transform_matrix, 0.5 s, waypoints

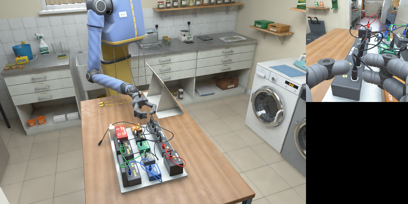R 906 -413 109, 95 -22 -20, -23 -97 -2, 20, tips 0 -22 159, 15 20 160, -15 20 160. Base. Camera 1840 -1127 871, -68 55 -50, 64 77 -3
matrix: 0.192 -0.232 0.954 0.906 -0.067 -0.972 -0.223 -0.413 0.979 -0.021 -0.202 0.109; gripper: 0.020; thumb: 0.000 -0.022 0.159; index: 0.015 0.020 0.160; middle: -0.015 0.020 0.160
base: 0.000 0.000 0.000

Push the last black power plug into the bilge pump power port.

matrix: 0.506 -0.200 0.839 0.866 0.079 -0.958 -0.276 -0.445 0.859 0.206 -0.469 0.179; gripper: 0.018; thumb: 0.000 -0.021 0.158; index: 0.015 0.019 0.160
